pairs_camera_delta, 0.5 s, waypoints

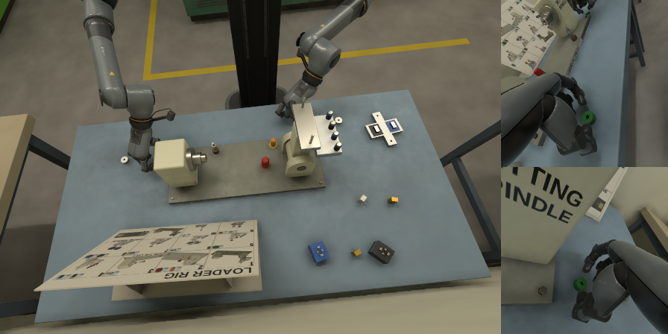R -327 -26 833, 6 39 92, -37 86 -34, 19, tips 17 22 108, 26 71 109, 6 44 75, -13 40 67. L 144 -197 879, 5 39 92, 73 -64 23, 19, tips 17 -22 108, 26 -71 109, 6 -44 75, -13 -40 67. Base. Camera 752, -5 -39 -92

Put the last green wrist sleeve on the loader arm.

R: position x=+0 y=+6 z=+14 rotation rx=-0.4 ry=+0.4 rz=+0.4 grip=+1 thumb thumb_x=+0 thumb_y=+0 thumb_z=+0 index index_x=+0 index_y=-1 index_z=+0 middle middle_x=+0 middle_y=+0 middle_z=+0 ring ring_x=+0 ring_y=+0 ring_z=-1 | L: position x=+0 y=+6 z=+14 rotation rx=+0.0 ry=+0.0 rz=+0.0 thumb thumb_x=+0 thumb_y=+0 thumb_z=+0 index index_x=+0 index_y=+0 index_z=-1 middle middle_x=+0 middle_y=+0 middle_z=+0 ring ring_x=+0 ring_y=-1 ring_z=+0 | base forward=+0 left=+0 turn_left=+0.0
